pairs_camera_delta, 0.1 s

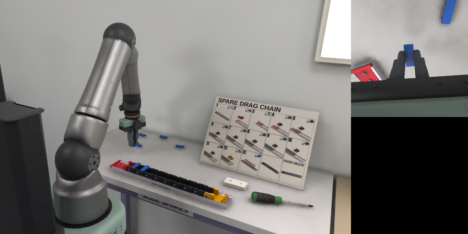R -189 116 1320, -2 94 33, 72 -22 66, 15. Base. Camera 603, 2 -95 -32

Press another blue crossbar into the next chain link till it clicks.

position x=+13 y=-1 z=-24 rotation rx=-0.4 ry=+8.4 rz=+3.3 grip=-15 | base forward=+0 left=+0 turn_left=+0.0
